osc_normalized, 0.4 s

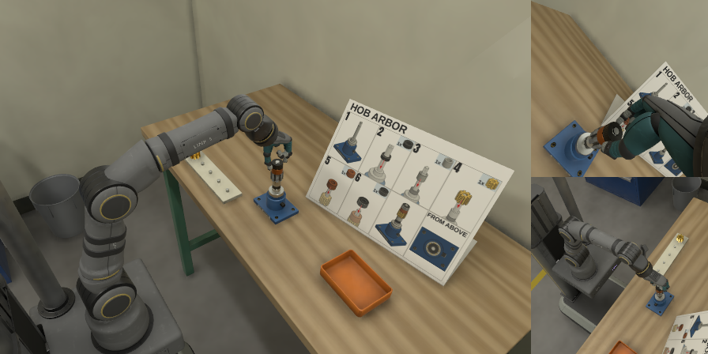R 536 17 162, 0 -1 -100, 100 6 0, 22, tips 13 15 105, 12 64 105, 5 37 63. Base. Camera 60 -607 781, 44 62 -65, 82 -57 1

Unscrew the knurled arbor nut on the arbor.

[0.001, 0.000, 0.002, 0.001, 0.003, -0.189, 0.46, 0.000, 0.000, 0.000, 0.000, 0.000, 0.000, 0.000, 0.000, 0.000, 0.000, 0.000, 0.000]
